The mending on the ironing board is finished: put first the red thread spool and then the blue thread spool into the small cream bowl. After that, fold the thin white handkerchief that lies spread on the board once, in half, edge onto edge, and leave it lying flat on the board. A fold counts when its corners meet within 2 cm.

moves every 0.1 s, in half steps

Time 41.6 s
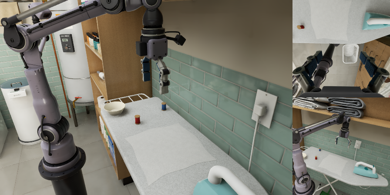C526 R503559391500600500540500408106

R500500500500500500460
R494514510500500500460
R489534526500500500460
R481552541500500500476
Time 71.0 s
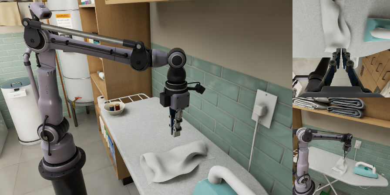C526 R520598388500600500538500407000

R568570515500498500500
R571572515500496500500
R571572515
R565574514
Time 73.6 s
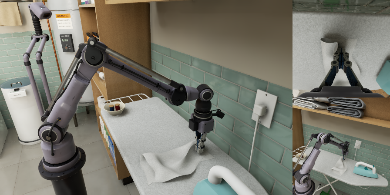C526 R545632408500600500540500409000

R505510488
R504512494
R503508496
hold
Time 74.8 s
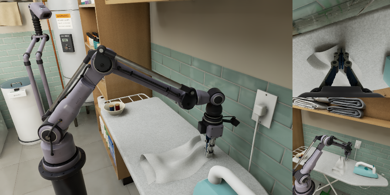C526 R553634404499600500511500401000

R518502495499518498500
R506502499502506499500
hold
hold
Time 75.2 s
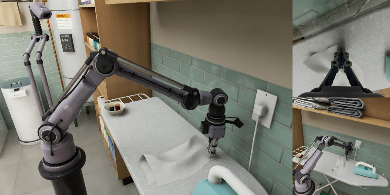C526 R555634403500600501503501400000

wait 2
R490502498499502498500
R480502497
R475502495500504500500
R477502494
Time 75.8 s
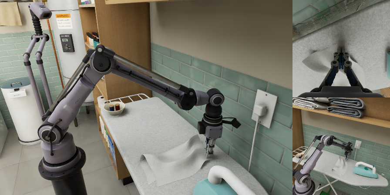C526 R553634403501600500501500400000

R485502497499502503500
hold
R497502499500500500500
hold
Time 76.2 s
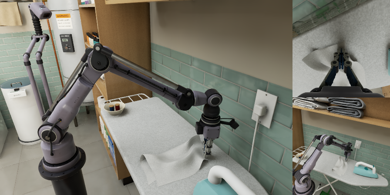C526 R551634402500600500499500400000

hold
R497482499498500501540
R496458500498500501540
R489440497500498500540
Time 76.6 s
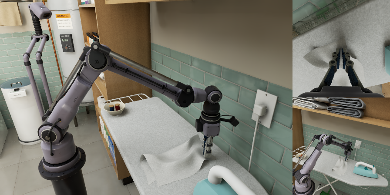C526 R550630402500600500499500400016

R481432489500494500530
R465430480500486500500
R450432472500480500500
R439436464500478500500
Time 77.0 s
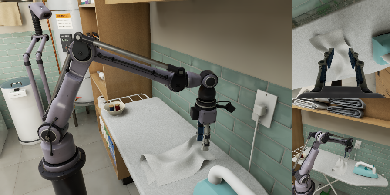C526 R543615398500600500509500400045

R433444462500476500500
R428454460501476502500
R424462460501476502500
R424468460500478500500
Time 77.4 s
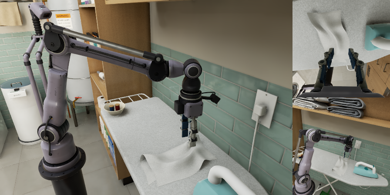C526 R527604389500600501526501404046

R427474463498480501500
R436482468498482501500
R451486475500486500500
R473492487500492500500
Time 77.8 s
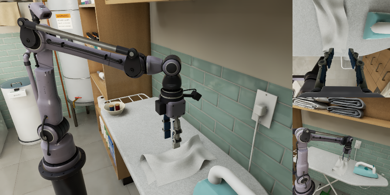C526 R514599382501600500539500408046

R491498496
hold
hold
R493524499501500502460
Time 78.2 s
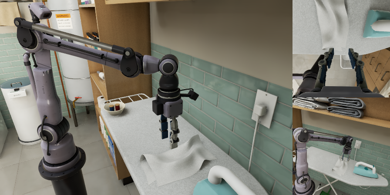C526 R512599382500600500540500408046

R483550497501500502460
R476568497500500500460
R473578496500500500467
R473584496
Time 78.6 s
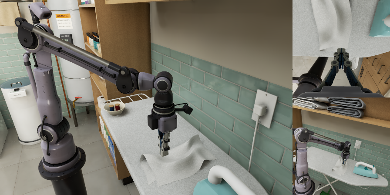C526 R508610381500600500540500409000

R474584498
R483576497
R492564497
R497546499
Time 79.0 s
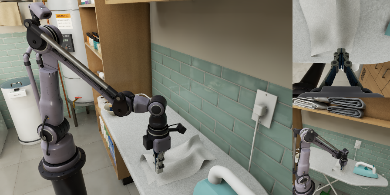C526 R504630380500600501540501409000

R498532501
R500516500
hold
hold
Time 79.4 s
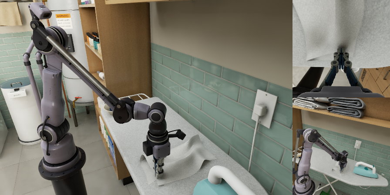C526 R503634380500600501540501409000

R492502502500504500500
R482502505500506500500
R476502506500506500500
R476502506500506500500
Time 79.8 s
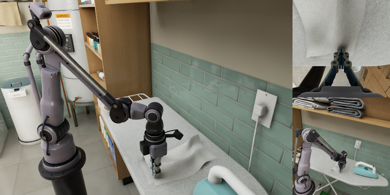C526 R501634381500600500537500407000

R476502506500506500500
R479502506500506500500
R487502505
hold
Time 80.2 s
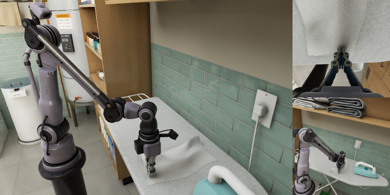C526 R497634382501600500534500406000

hold
R496480502
R499456503
R514438506
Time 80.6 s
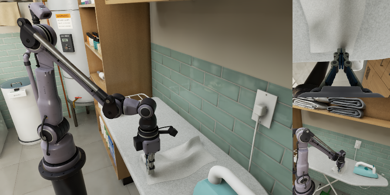C526 R497629382500600500534500406000

R533434512
R560456521500498500500
R587482530500496500500
R599496535500496500500
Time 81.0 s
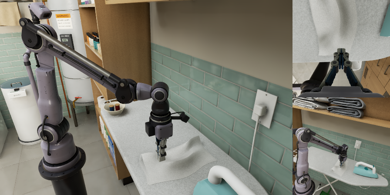C526 R506620386500600500535500406000

R599498535500496500500
R599500535500496500500
R599500535500496500500
R597500536501496497500
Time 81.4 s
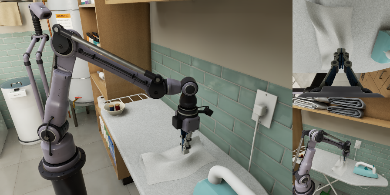C526 R531620394499600500538500407000

R596502534501496497500
R593512533
R583526530500498500500
R553546520
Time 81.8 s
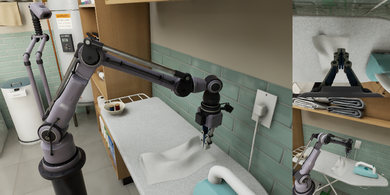C526 R551623402499600500540500408000

R524560508
R507554501501500497500
R502538499
R499518498
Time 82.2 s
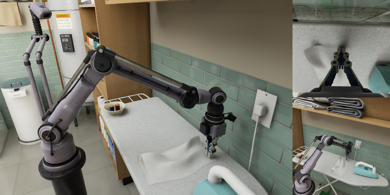C526 R554634403500600500540500408000

hold
hold
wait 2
R496500506
R491502514
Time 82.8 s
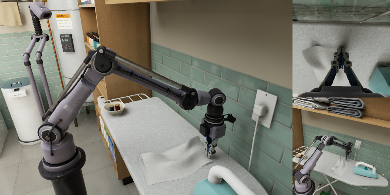C526 R554634403500600500540500408000

R489502517
R490500516
R495500512
hold
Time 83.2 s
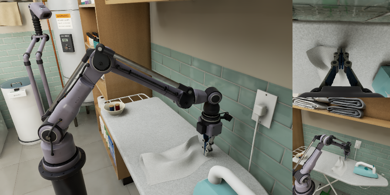C526 R552634406500600500540500408000

hold
hold
R500478500500500500540
R499454498500500500540
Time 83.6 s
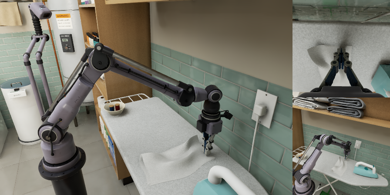C526 R552632406500600500540500408000

R494432496500500500540
R482420491500500500540
R462418483500500500532
R444422475
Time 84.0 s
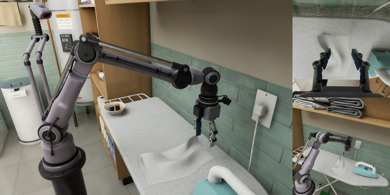C526 R548616404500600500540500408065

R434426468
R429432467
R426438466
R421446464
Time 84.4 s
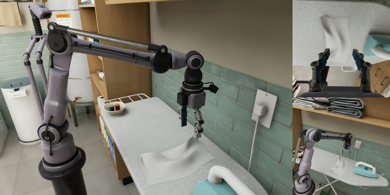C526 R530599396500600500540500408070

R418454463
R421462464
R433470469
R445478476
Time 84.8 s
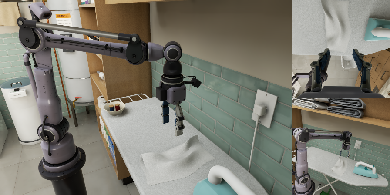C526 R514591389501600500540500408070

R469488487
hold
hold
hold
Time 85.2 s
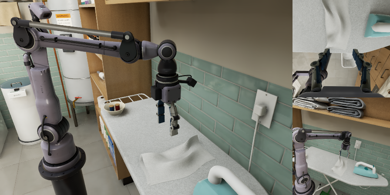C526 R512590388500600500540500408070

hold
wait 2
R500498500
hold
R500500500
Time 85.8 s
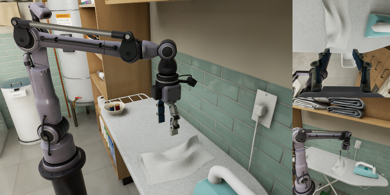C526 R512590388500600500540500408070

hold
hold
hold
hold
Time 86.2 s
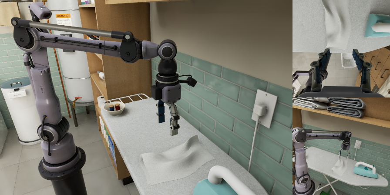C526 R512590388500600500540500408070

hold
hold
hold
hold
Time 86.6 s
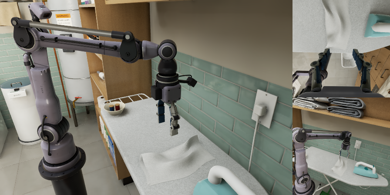C526 R512590388500600500540500408070

done
